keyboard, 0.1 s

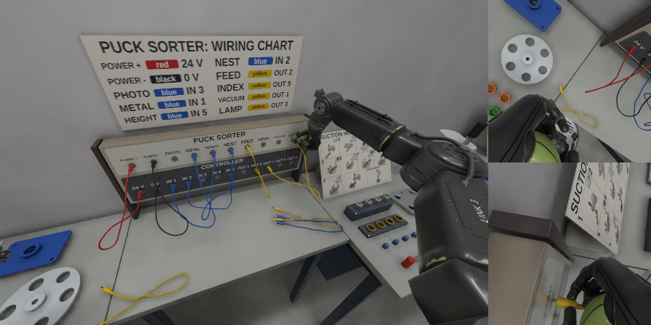R 209 359 623, -65 68 35, 75 64 16, 0, tips 15 35 106, 19 56 108, 6 45 63, -10 42 56, -22 41 51. L -381 283 138, 85 49 21, 53 -82 -23, 14, tips 17 -26 106, 17 -68 108, 7 -44 74, -10 -40 66, -21 -39 59. Base. Head -17 36. Camera 610, 0 59 81, 100 0 0

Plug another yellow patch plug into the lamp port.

R> a1 r1 w3
